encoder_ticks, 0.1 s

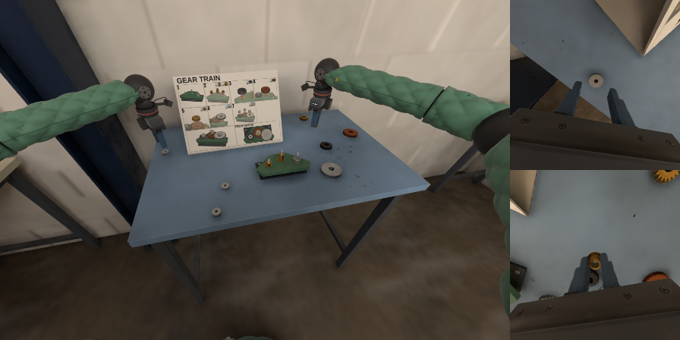R joints 89 39 -87 83 -92 92 -12, 912 -232 79, 1 -1 -100, 83 -55 1, 19. L joints 82 63 -79 104 87 -94 -4, 763 409 59, 0 0 -100, -71 -71 0, 44. Torso joints 585. Camera 147 5 490, 73 3 -68, 4 -100 0
3065,2489,1061,2993,1001,3097,1910,19,2978,2760,1145,3230,3033,983,2001,44,585

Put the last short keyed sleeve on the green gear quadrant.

3067,2514,1069,3080,1015,3108,1819,0,2978,2759,1145,3230,3033,983,2001,44,585
